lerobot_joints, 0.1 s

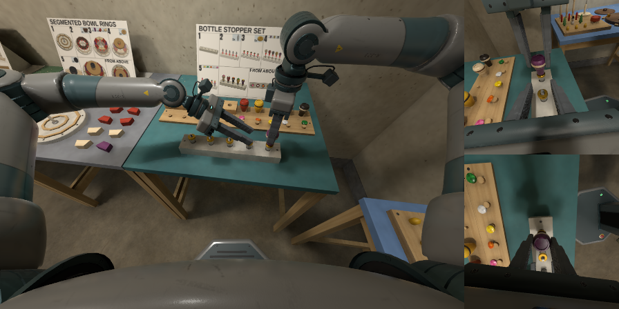R joints 103 36 -89 123 -77 91 -163, 479 -133 107, 0 0 -100, -94 34 0, 39. L joints 92 39 -99 119 -61 30 -37, 488 -57 92, -12 -84 -53, -99 13 0, 42. Torso joints 581. Base. Camera 129 0 471, 59 0 -80, 0 -100 0
{"right_j1.pos": 103.0, "right_j2.pos": 36.4, "right_j3.pos": -89.4, "right_j4.pos": 123.2, "right_j5.pos": -76.8, "right_j6.pos": 91.1, "right_j7.pos": -163.3, "right_grip.pos": 31, "left_j1.pos": 91.7, "left_j2.pos": 38.8, "left_j3.pos": -98.6, "left_j4.pos": 118.8, "left_j5.pos": -61.3, "left_j6.pos": 29.7, "left_j7.pos": -37.3, "left_grip.pos": 33, "t1.pos": 580.8, "forward.pos": 0.0, "left.pos": 0.0, "turn_left.pos": 0.0}

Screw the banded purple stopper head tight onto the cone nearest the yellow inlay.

{"right_j1.pos": 103.4, "right_j2.pos": 36.4, "right_j3.pos": -90.3, "right_j4.pos": 123.3, "right_j5.pos": -77.0, "right_j6.pos": 90.3, "right_j7.pos": -152.0, "right_grip.pos": 23, "left_j1.pos": 91.7, "left_j2.pos": 38.8, "left_j3.pos": -98.6, "left_j4.pos": 118.8, "left_j5.pos": -61.3, "left_j6.pos": 29.7, "left_j7.pos": -37.3, "left_grip.pos": 33, "t1.pos": 580.8, "forward.pos": -0.1, "left.pos": 0.0, "turn_left.pos": 0.0}
